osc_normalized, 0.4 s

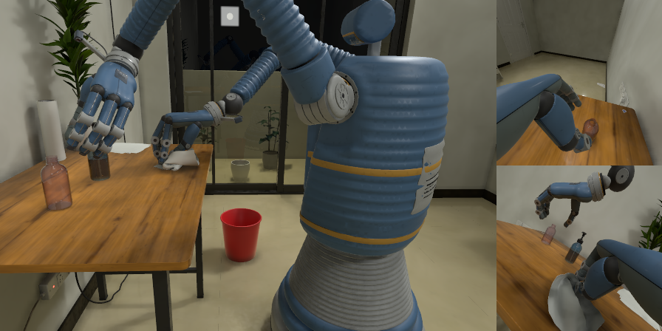R 499 480 780, 14 47 -87, 39 78 49, 0, tips 26 65 198, 39 83 201, 7 81 199, -22 81 194. L 403 791 919, 14 55 -82, 97 -25 0, 90, tips 27 -17 198, 37 -132 200, 7 -133 200, -22 -134 194. Camera -422 1088 1100, 63 -71 -30, -74 -67 2

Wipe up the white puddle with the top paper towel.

[0.121, 0.149, 0.009, 0.000, 0.000, 0.000, 1.00, 0.000, 0.000, 0.000, 0.000, 0.000, 0.000, 0.000, 0.000, 0.000, 0.000, 0.000, 0.000, 0.001, 0.000, -0.001, 0.000, 0.000, 0.000, -0.17, 0.000, 0.000, 0.000, 0.000, 0.000, 0.000, 0.000, 0.000, 0.000, 0.000, 0.000, 0.000]
